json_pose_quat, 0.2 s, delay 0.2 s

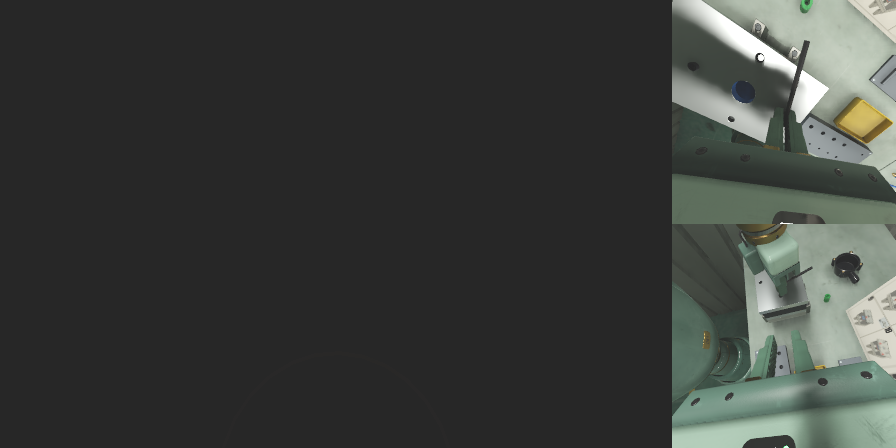R 419 -104 268, 0 71 -71, 100 0 0, 22. L 424 56 182, 0 0 -100, 33 -94 0, 5. Base. Camera 265 -479 287, 26 92 -27, 95 -29 -7
{"right": {"position": [0.419, -0.104, 0.268], "rotation": [0.272, -0.652, -0.654, -0.271], "gripper": 0.022}, "left": {"position": [0.424, 0.056, 0.182], "rotation": [0.001, 0.986, 0.168, -0.001], "gripper": 0.005}, "base": [0.000, 0.000, 0.000]}

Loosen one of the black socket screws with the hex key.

{"right": {"position": [0.420, -0.104, 0.268]}, "left": {"position": [0.422, 0.056, 0.181], "rotation": [0.000, 0.953, 0.302, 0.000], "gripper": 0.000}}
